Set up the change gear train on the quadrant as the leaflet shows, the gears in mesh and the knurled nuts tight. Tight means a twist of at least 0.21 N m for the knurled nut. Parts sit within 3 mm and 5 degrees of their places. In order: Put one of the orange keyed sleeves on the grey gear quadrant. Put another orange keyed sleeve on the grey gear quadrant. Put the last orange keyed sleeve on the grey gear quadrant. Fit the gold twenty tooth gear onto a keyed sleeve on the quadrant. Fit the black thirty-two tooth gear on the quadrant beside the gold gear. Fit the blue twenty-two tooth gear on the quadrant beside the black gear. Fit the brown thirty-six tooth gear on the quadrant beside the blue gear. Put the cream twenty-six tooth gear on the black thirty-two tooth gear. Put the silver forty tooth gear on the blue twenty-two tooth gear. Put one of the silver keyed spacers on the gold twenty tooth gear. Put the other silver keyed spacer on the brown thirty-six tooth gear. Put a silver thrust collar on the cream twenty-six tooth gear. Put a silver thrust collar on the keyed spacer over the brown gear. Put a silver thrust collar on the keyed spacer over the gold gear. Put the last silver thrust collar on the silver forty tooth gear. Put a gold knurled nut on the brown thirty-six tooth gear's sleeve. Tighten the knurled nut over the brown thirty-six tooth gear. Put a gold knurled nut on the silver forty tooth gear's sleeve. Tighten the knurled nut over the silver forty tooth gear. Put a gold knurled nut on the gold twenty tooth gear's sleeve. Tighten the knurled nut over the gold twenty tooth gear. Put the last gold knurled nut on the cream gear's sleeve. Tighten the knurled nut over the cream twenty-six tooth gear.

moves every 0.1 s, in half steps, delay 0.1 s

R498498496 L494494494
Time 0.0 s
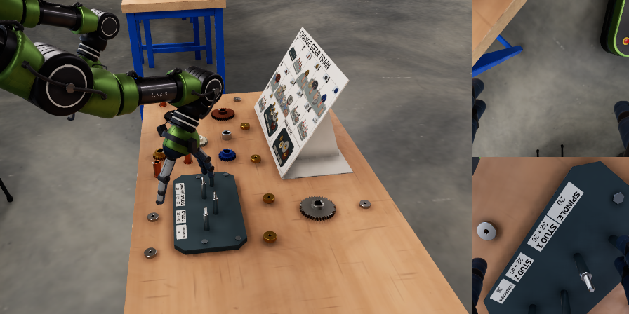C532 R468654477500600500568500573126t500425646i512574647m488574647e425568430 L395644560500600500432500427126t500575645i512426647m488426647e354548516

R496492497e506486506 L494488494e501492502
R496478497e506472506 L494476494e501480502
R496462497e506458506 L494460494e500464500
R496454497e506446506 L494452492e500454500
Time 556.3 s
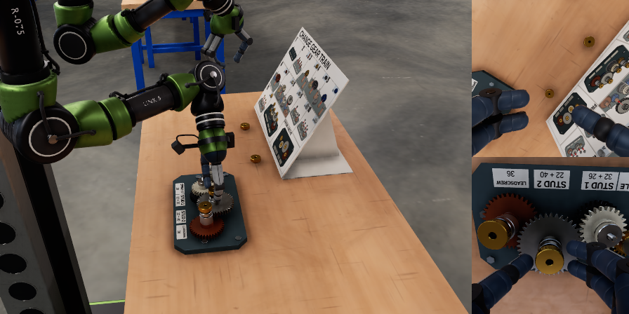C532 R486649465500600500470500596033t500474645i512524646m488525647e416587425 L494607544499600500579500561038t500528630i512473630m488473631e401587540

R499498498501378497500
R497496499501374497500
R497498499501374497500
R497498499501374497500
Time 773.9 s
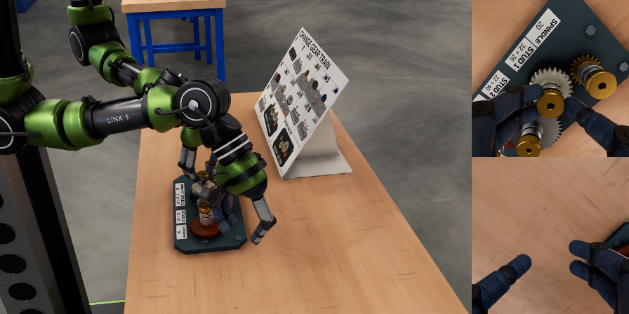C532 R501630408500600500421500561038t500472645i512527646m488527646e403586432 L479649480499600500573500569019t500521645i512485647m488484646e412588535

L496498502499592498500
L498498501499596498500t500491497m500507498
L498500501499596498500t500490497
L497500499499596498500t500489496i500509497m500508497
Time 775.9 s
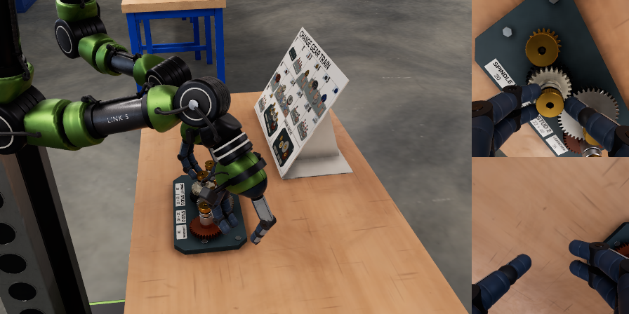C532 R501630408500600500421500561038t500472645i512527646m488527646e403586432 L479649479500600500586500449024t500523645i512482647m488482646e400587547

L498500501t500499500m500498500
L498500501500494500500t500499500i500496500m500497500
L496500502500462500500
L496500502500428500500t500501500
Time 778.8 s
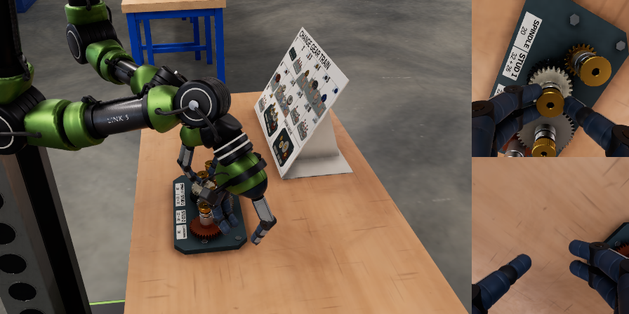C532 R501630408500600500421500561038t500472645i512527646m488527646e403586432 L479649479499600500591501542019t500520645i512483647m488484646e409588539

L496498502499596498500
L496498502499598498500
L496498502499598498500
L496498502499592498500
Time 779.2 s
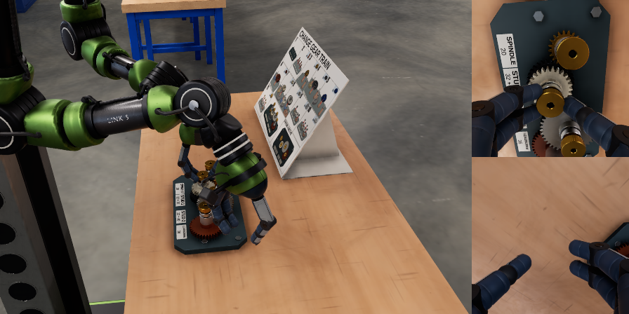C532 R501630408500600500421500561038t500472645i512527646m488527646e403586432 L479649479499600501600501490019t500520645i512484647m488485646e404587545

L498498501499568498500
hold
hold
L498498501497506499500
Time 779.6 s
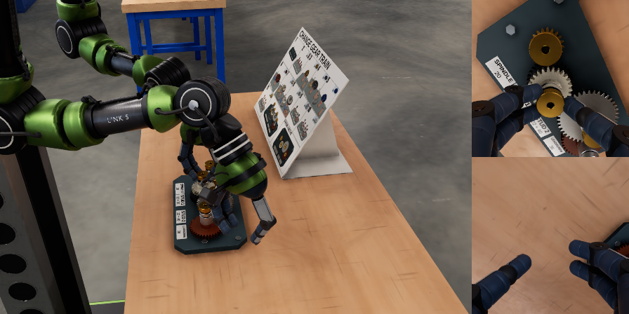C532 R501630408500600500421500561038t500472645i512527646m488527646e403586432 L479649479500600501588501452019t500520645i512484647m488485646e401587547

hold
hold
hold
Lt500490497i500508497m500506498
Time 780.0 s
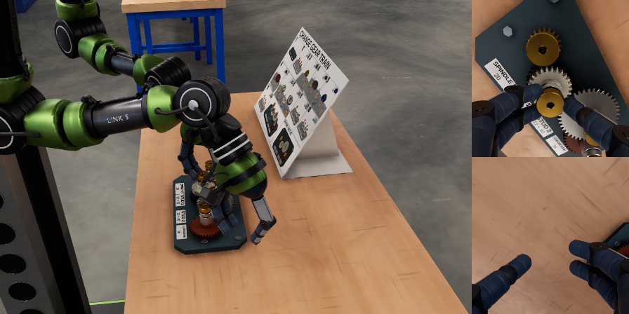C532 R501630408500600500421500561038t500472645i512527646m488527646e403586432 L479649479500600500586500449019t500520645i512484647m488485646e400587547

Lt500497499i500503499m500502499
Lt500501500i500499500m500499500
Lt500502500i500498500m500498500
L498498501t500503500i500497500m500497500
Lt500504500i500496500m500496500
Lt500504500i500494500m500493500
Lt500501500
Li500497500m500496500
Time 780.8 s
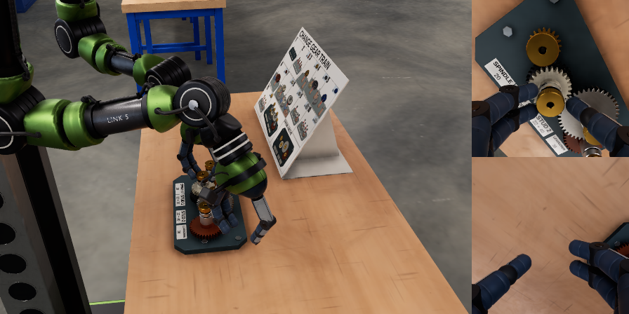C532 R501630408500600500421500561038t500472645i512527646m488527646e403586432 L479649479500600500586500449029t500525645i512479647m488480647e400587547

Lm500499500
L498500501500494500500
L496500502500464500500
L496500502501428502500
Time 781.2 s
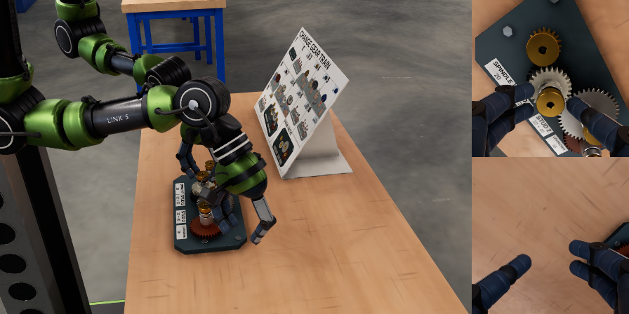C532 R501630408500600500421500561038t500472645i512527646m488527646e403586432 L479649479500600500587500450032t500525645i512476647m488476647e400587547

L497500499500400500500
L501498497502386499500
L502498499501380497500
L502496499501378497500
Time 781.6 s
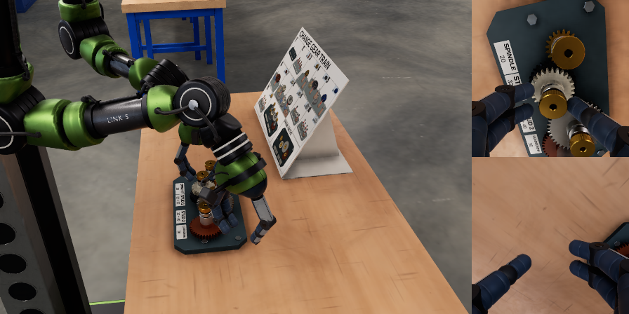C532 R501630408500600500421500561038t500472645i512527646m488527646e403586432 L478649479498600500600502492032t500525645i512476647m488476647e403587545

L502496499501378497500
L502496499501384497500
L500496500502414499500
hold
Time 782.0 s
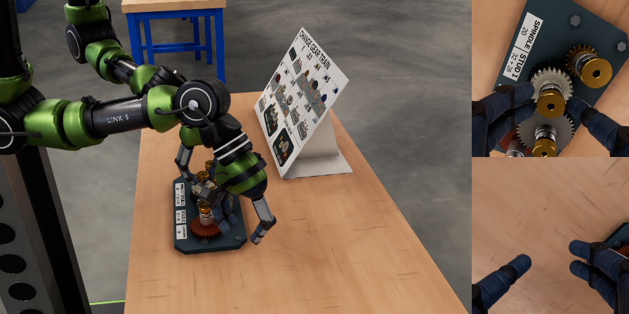C532 R501630408500600500421500561038t500472645i512527646m488527646e403586432 L479649479500600499584501555032t500525645i512476647m488476647e410588538

hold
hold
hold
hold
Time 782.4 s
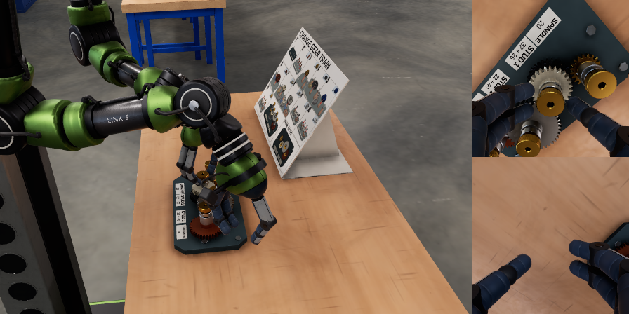C532 R501630408500600500421500561038t500472645i512527646m488527646e403586432 L479649479500600500570500571032t500525645i512476647m488476647e413588534

Lt500496500i500505500m500504500
Lt500495500i500506499m500505500
Lt500495500i500506499m500505500
Lt500499500i500506500m500505500
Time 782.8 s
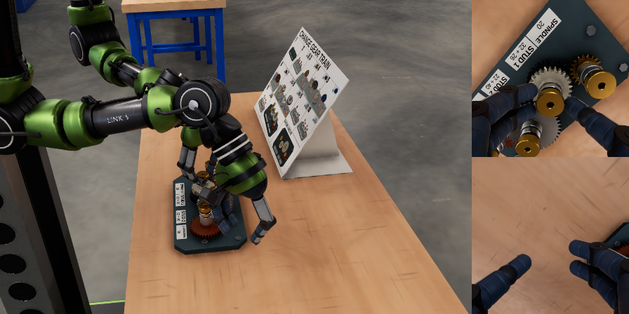C532 R501630408500600500421500561038t500472645i512527646m488527646e403586432 L479649479500600500570500571025t500522646i512480647m488479647e413588534

Lt500501500i500505500m500505500
Li500505500m500505500
L497500499500504500500t500499500i500501500m500501500
L498500501500528500500t500493498i500504499m500503499
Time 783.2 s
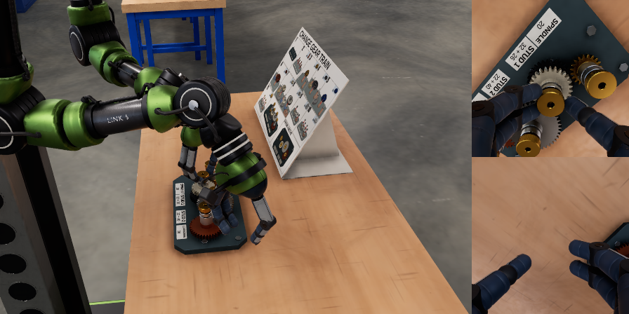C532 R501630408500600500421500561038t500472645i512527646m488527646e403586432 L479648479500600500570500571022t500523646i512483647m488484647e413588534

L499500503500558500500t500488496i500507497m500506497
L497500504500580500500t500485495i500510496m500509497
L497500504499592498500i500510496m500508497
L496498502499596498500t500489496
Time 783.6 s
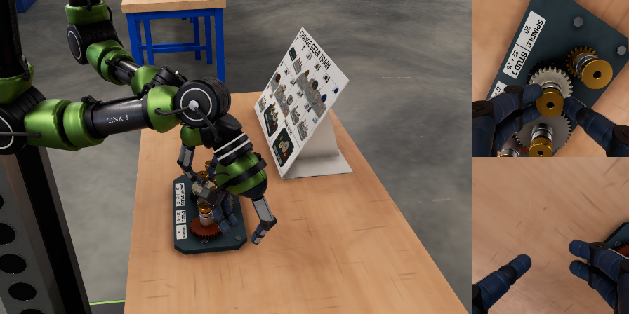C532 R501630408500600500421500561038t500472645i512527646m488527646e403586432 L479649479499600500588501548019t500520645i512484647m488484646e410588537

L496498502499596498500t500488496i500511496m500509497
L496498502499596498500
L496498502499596498500
L496500502499598498500
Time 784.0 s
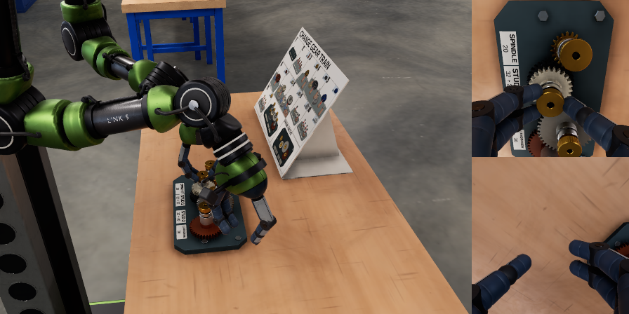C532 R501630408500600500421500561038t500472645i512527646m488527646e403586432 L479649479499600501600501497019t500520645i512484647m488485646e405587544

L496500502499594498500
L498498501497568499500
hold
L498498501497516499500
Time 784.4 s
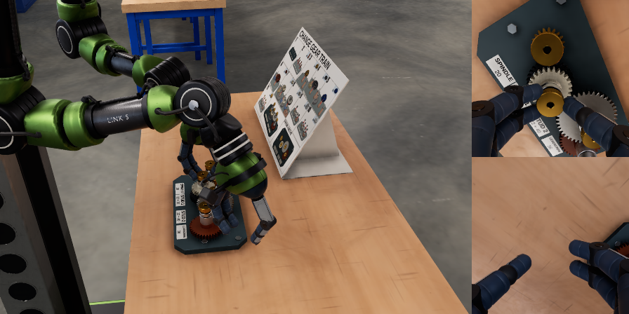C532 R501630408500600500421500561038t500472645i512527646m488527646e403586432 L479649479499600501588501453019t500520645i512484647m488485646e401587547

Lt500489496i500509497m500507497
Lt500491497i500507497m500505498
hold
Lt500493498i500506498m500504499
Lt500498500i500502500m500502500
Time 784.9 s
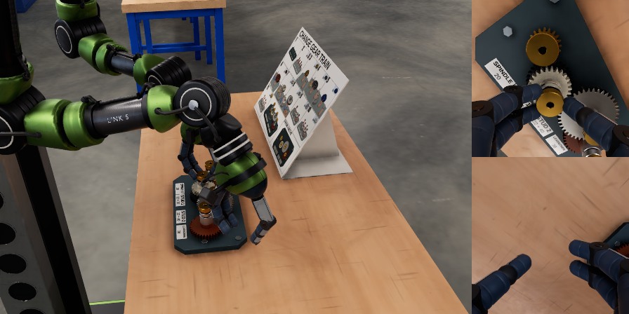C532 R501630408500600500421500561038t500472645i512527646m488527646e403586432 L479649479500600500586500450021t500521645i512483647m488484647e400587547

Lt500501500i500499500m500499500
Lt500502500i500498500m500498500
Lt500503500i500497500m500497500
Lt500504500i500496500m500496500
hold
L498500501t500501500i500496500m500495500
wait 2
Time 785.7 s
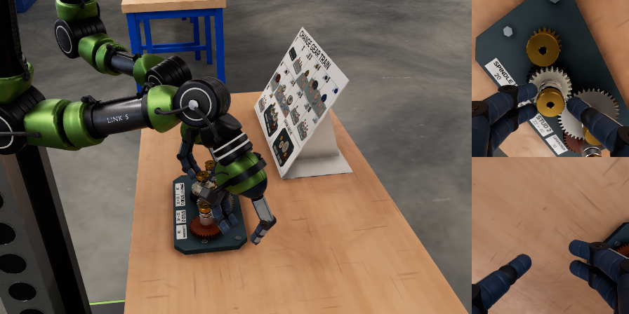C532 R501630408500600500421500561038t500472645i512527646m488527646e403586432 L479649479500600500586500450030t500525646i512478647m488479647e400587547

L498500501500494500500
L496500502500464500500
L496500500500428500500
L497500499502400499500
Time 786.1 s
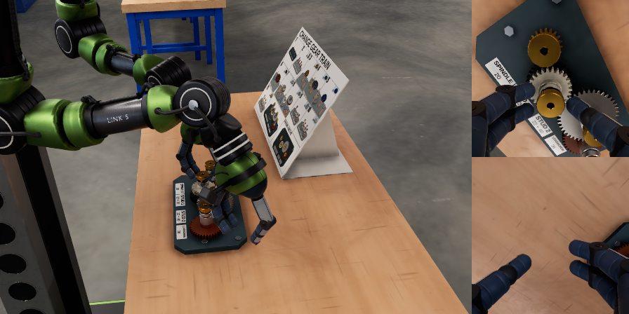C532 R501630408500600500421500561038t500472645i512527646m488527646e403586432 L479649479499600500589501454032t500525646i512476647m488476647e400587547

L499498498502386499500
L502498499501380497500
L502498499501378497500
L502498499501378497500
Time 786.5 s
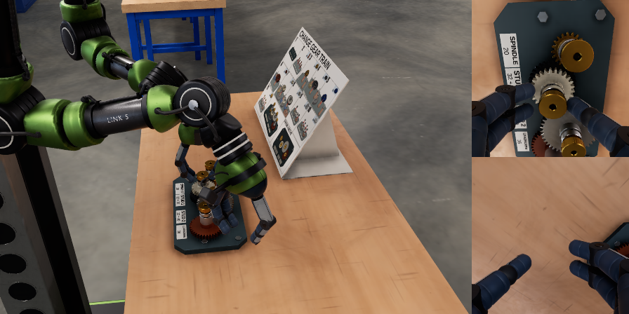C532 R501630408500600500421500561038t500472645i512527646m488527646e403586432 L478649480499600500600501509032t500525646i512476647m488476647e405587544

L501496502501384497500
L501496502502416499500
L498496501502450499500
L498498501
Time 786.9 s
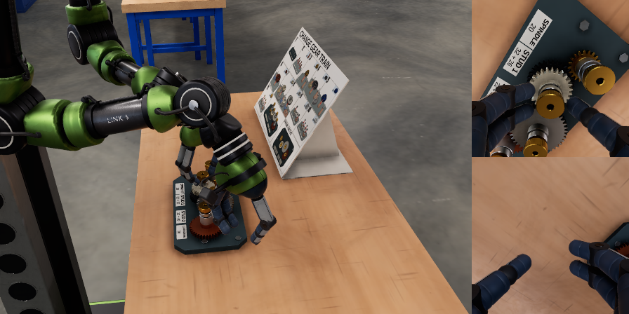C532 R501630408500600500421500561038t500472645i512527646m488527646e403586432 L479649480500600499576500565032t500525646i512476647m488476647e411588536

hold
hold
hold
Lt500496500i500505500m500505500
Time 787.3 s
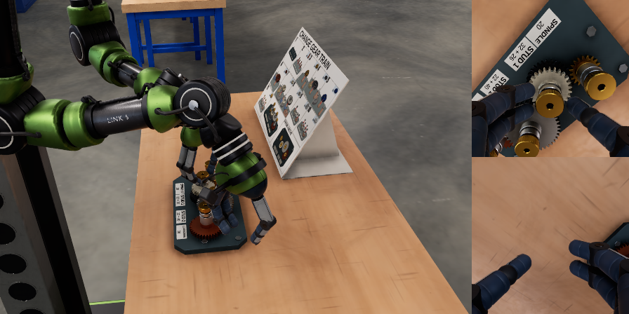C532 R501630408500600500421500561038t500472645i512527646m488527646e403586432 L479649480500600500570500572032t500525646i512476647m488476647e413588534

Lt500495500i500506500
Lt500495500m500505500
Lt500495500i500506500m500506500
Lt500500499i500506500m500505500
Lt500501500i500503500m500501500
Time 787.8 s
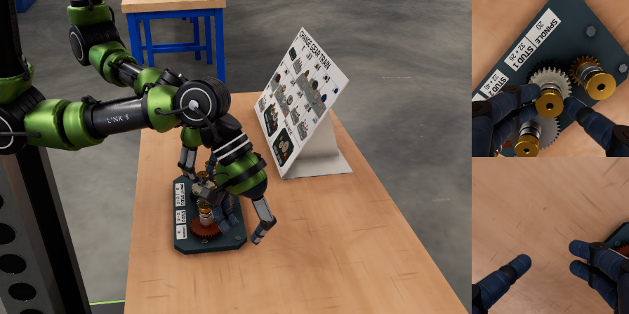C532 R501630408500600500421500561038t500472645i512527646m488527646e403586432 L479649480500600500570500572022t500521646i512482647m488482647e413588534

Lt500494498i500504498m500504498
Lt500488496i500506497m500507497
L499500503500506500500t500484494i500509496m500510496
L498498501500530500500
L498498501500558500500t500487496
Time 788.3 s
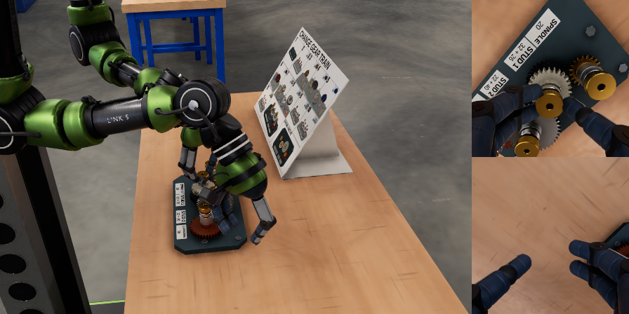C532 R501630408500600500421500561038t500472645i512527646m488527646e403586432 L479649480500600500571500570019t500519645i512484647m488483646e413588535

L498498501500580500500i500509497
L496498502500592500500
L496500500499596498500
L496500500499596498500
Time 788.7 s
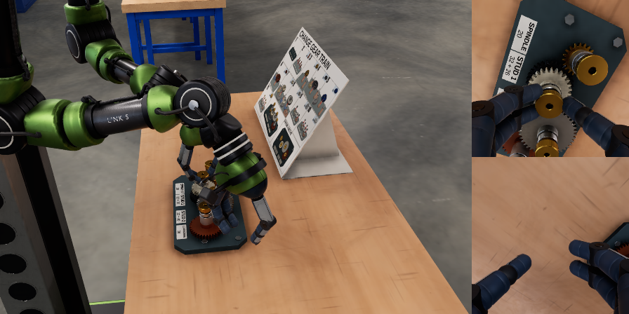C532 R501630408500600500421500561038t500472645i512527646m488527646e403586432 L479649480499600501593501536019t500519645i512484647m488483646e409588539

L496500500497596499500
L496500500497596499500
L496500500499598498500
L496500502499592498500
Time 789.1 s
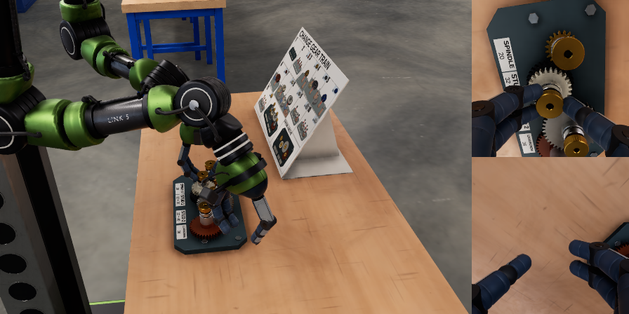C532 R501630408500600500421500561038t500472645i512527646m488527646e403586432 L479649479499600501599501484019t500520645i512484646m488483646e404587545

L498500501499568498500
hold
hold
hold
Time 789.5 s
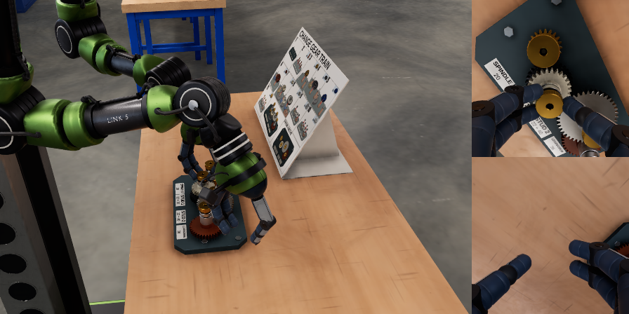C532 R501630408500600500421500561038t500472645i512527646m488527646e403586432 L479649479500600501587500451019t500520645i512484646m488483646e401587547

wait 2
Lt500490497i500507498m500507498
Lt500497499i500502499m500502499
Lt500501500i500499500m500499500
Lt500502500i500498500m500498500
Lt500503500i500497500m500497500
Lt500504500i500496500m500496500
Lt500504500i500494500m500495500
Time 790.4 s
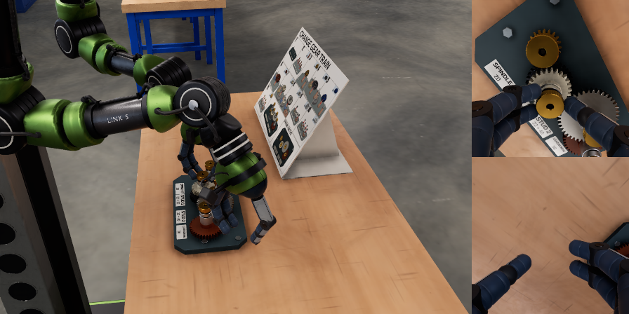C532 R501630408500600500421500561038t500472645i512527646m488527646e403586432 L479649479500600500586500450024t500522645i512482647m488481646e400587547

Lt500502500
hold
hold
L497498499500494500500
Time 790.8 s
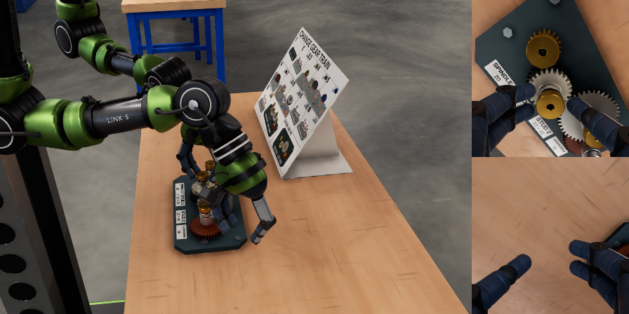C532 R501630408500600500421500561038t500472645i512527646m488527646e403586432 L479649479500600500586500450032t500526646i512477647m488476646e400587547

L497500499500464500500
L497500499500428500500
L498500501500400500500
L498498501499386498500
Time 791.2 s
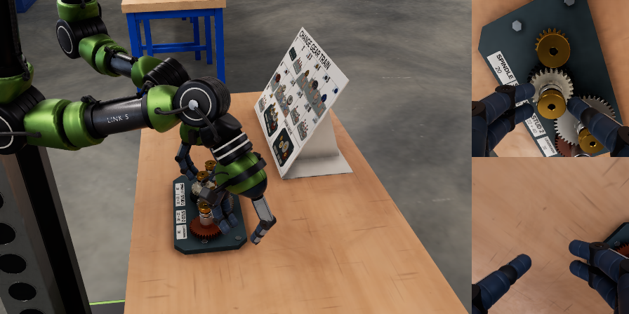C532 R501630408500600500421500561038t500472645i512527646m488527646e403586432 L479649479499600500595501470032t500526646i512476647m488476646e401587547

L500498500501380497500
L501496497501378497500
L501496497501378497500
L502496499502384499500
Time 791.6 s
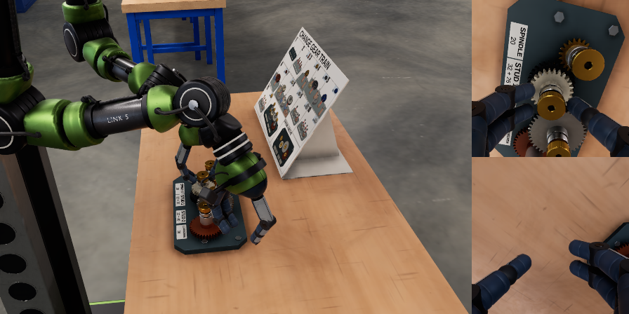C532 R501630408500600500421500561038t500472645i512527646m488527646e403586432 L478649480499600500594501533032t500526646i512476647m488476646e407588542

L500498500502416499500
L498498501502450499500
hold
hold
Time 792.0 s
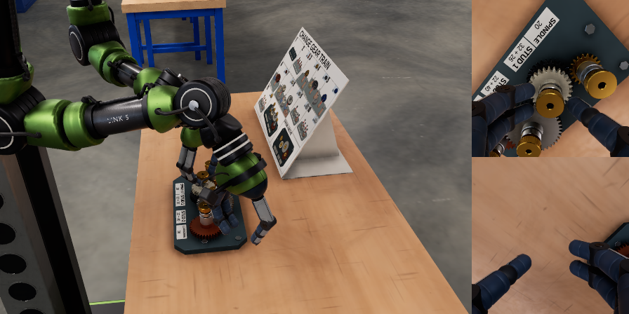C532 R501630408500600500421500561038t500472645i512527646m488527646e403586432 L479649480500600500571500570032t500526646i512476647m488476646e412588535

hold
hold
Lt500496500i500504500m500504500
Lt500495500i500505500m500505500
Lt500495500i500505500
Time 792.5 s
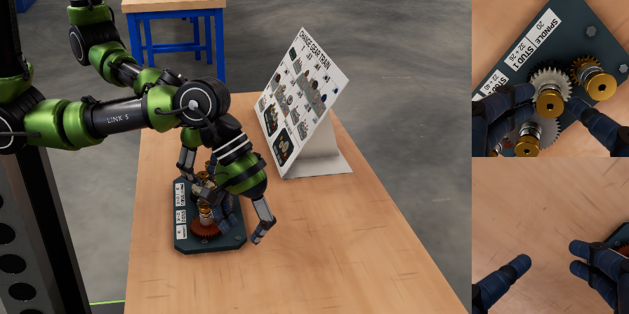C532 R501630408500600500421500561038t500472645i512527646m488527646e403586432 L479649480500600500570500572031t500525646i512477647m488477646e413588534

Lt500495500i500505500m500505500
Lt500500499i500505500m500505500
Lt500501500i500505500m500505500
Lt500496499i500502499m500502499
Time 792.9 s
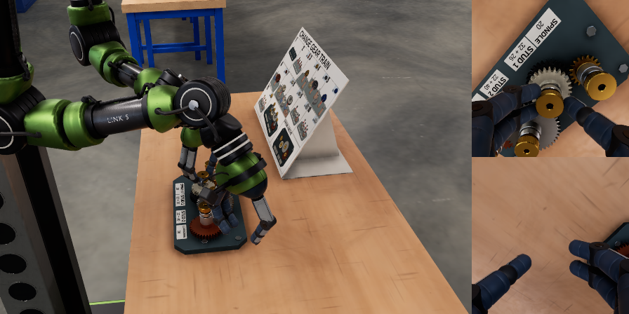C532 R501630408500600500421500561038t500472645i512527646m488527646e403586432 L479649480500600500570500572022t500522645i512483647m488482647e413588534

Lt500490497i500505498m500504498
Lt500485495i500508497m500507497
Lt500485495i500509497m500509497
L498498501500506500500
L497498499500530500500t500487496
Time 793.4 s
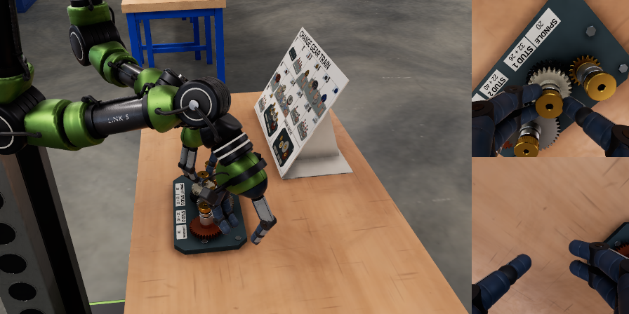C532 R501630408500600500421500561038t500472645i512527646m488527646e403586432 L479649480500600500570500572019t500519645i512483647m488483646e413588534

L497500499500558500500
L497500499500580500500
L496500500500592500500
L496498500500596500500
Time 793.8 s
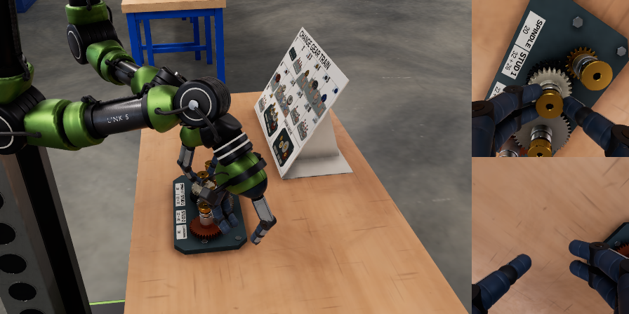C532 R501630408500600500421500561038t500472645i512527646m488527646e403586432 L479649480499600501588500548019t500519645i512484647m488483646e410588538

L496498500497598499500
L496498500497598499500
L496500500497598499500
L496500500499598498500
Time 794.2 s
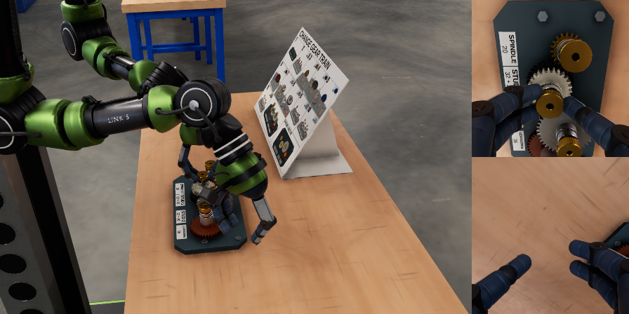C532 R501630408500600500421500561038t500472645i512527646m488527646e403586432 L479649479499600501600501497019t500520645i512484647m488483646e405587544

L496500500499592498500
L497498499499568498500
hold
hold
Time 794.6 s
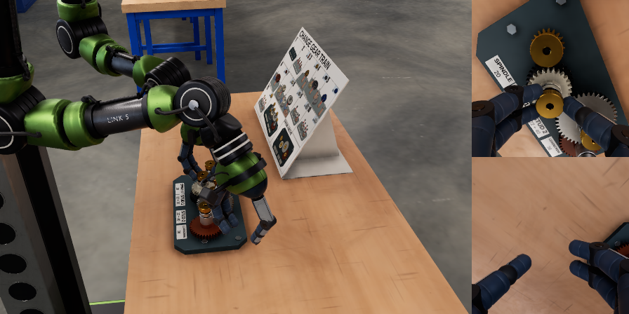C532 R501630408500600500421500561038t500472645i512527646m488527646e403586432 L479649479500600501589501454019t500520645i512484647m488483646e401587547

hold
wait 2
Lt500490497i500507498m500507498
Lt500497499i500502499m500502499
Lt500501500i500499500m500499500
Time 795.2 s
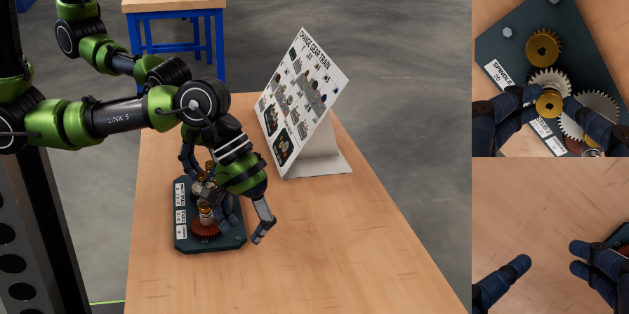C532 R501630408500600500421500561038t500472645i512527646m488527646e403586432 L479649479500600501586500450020t500520646i512483647m488483647e400587547

Lt500502500i500498500m500498500
Lt500503500i500497500m500497500
Lt500504500i500496500m500496500
Lt500504500i500494500m500495500
L498500501t500502500
hold
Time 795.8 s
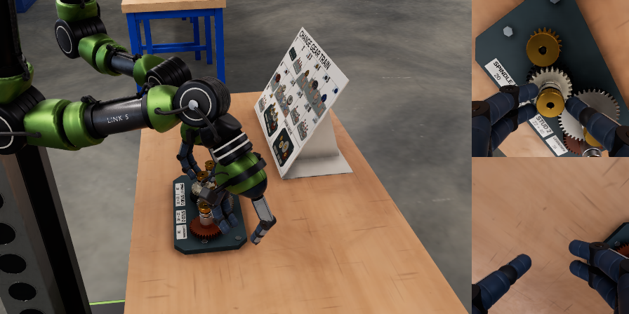C532 R501630408500600500421500561038t500472645i512527646m488527646e403586432 L479649479500600500586500450029t500525646i512479647m488478647e400587547

hold
L498500501499494498500
L496500502500464500500
L496500500500428500500
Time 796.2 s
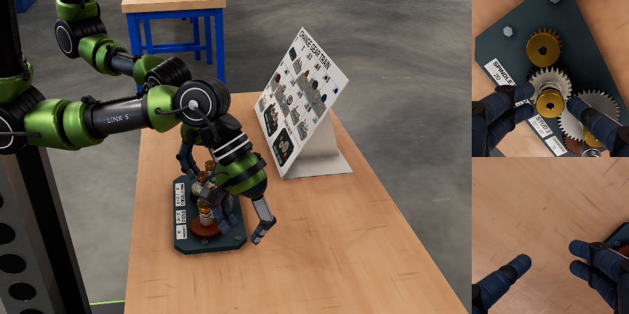C532 R501630408500600500421500561038t500472645i512527646m488527646e403586432 L479649479500600500587500451032t500525646i512476647m488476647e400587547

L497498499500400500500
L500498500499386498500
L502498499501380497500
L502496499501378497500
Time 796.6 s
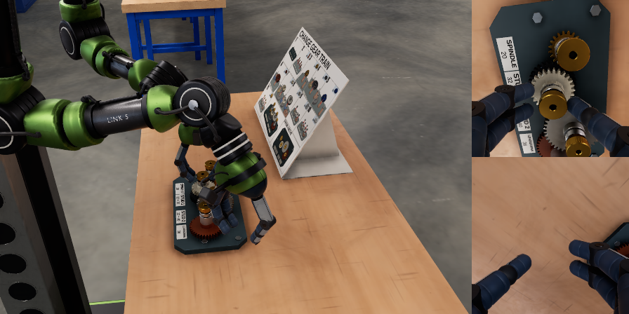C532 R501630408500600500421500561038t500472645i512527646m488527646e403586432 L478649480499600500600501501032t500525646i512476647m488476647e404587545

L502496499501378497500
L500496500502384499500
L500498500502416499500
L500498500502450499500
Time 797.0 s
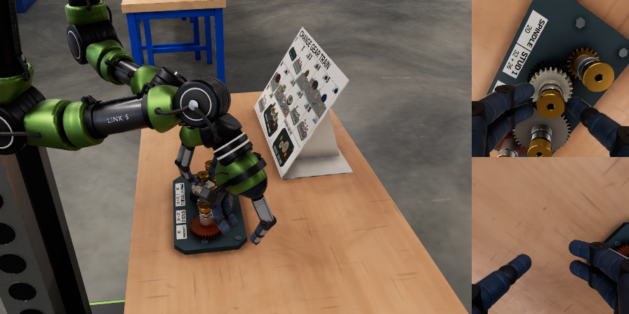C532 R501630408500600500421500561038t500472645i512527646m488527646e403586432 L479649480500600499579501561032t500525646i512476647m488476647e410588538

hold
hold
hold
hold
